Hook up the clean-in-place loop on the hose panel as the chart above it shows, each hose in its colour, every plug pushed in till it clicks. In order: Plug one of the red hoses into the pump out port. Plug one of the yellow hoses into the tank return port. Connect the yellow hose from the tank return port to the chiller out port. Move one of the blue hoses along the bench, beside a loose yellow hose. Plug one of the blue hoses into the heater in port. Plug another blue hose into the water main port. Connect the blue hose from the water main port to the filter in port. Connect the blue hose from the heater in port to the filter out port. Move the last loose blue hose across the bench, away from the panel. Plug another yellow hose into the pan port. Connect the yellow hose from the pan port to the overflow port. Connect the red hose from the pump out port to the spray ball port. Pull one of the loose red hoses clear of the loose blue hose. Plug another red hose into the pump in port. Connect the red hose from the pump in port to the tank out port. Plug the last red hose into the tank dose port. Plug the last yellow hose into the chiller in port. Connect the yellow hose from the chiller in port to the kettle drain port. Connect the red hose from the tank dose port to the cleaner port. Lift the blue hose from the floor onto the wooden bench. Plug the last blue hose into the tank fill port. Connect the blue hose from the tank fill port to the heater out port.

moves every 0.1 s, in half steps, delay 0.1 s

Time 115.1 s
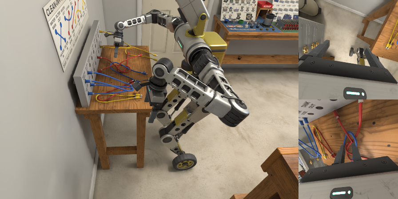C544 R448682550488581443484555582021e520629609 L505647385481598497486500599110e578618360

R508510535493496495503
hold
R502502499502500499496
hold
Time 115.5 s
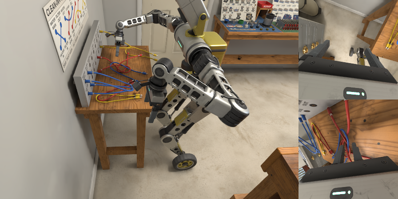C544 R449683554491580441484558580023e521629610 L505647385481598497486500599110e578618360

hold
hold
hold
R497516487
R494534474
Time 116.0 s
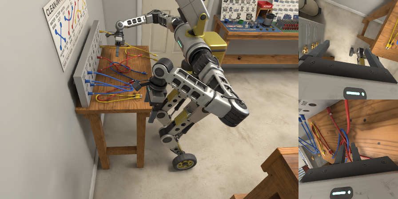C544 R448685553491580441484557580020e520630610 L505647385481598497486500599110e578618360

R493540472
R493536475
R493530479
R494524484
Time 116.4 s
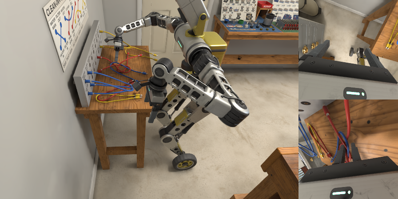C544 R447692547491580441484557580020e517634607 L505647385481598497486500599110e578618360

R498514491500500503500
hold
R500500500500500500500
hold
